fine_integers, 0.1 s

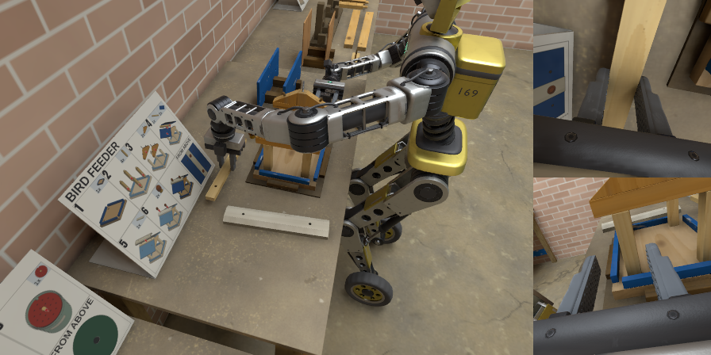R 323 -14 109, -9 100 -1, 100 9 0, 48. L 536 334 49, 0 0 -100, -100 -8 0, 27. Base. Camera 135 1004 794, 26 -64 -72, -93 -37 0
32252,-1441,10855,-11465,-12594,-11347,4789,53554,33365,4885,-23041,21288,-12,2695,0,0,0

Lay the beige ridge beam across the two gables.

32227,-1434,10849,-11467,-12594,-11347,4789,53553,33364,6285,-23034,21288,-16,17,-22,-3,-3
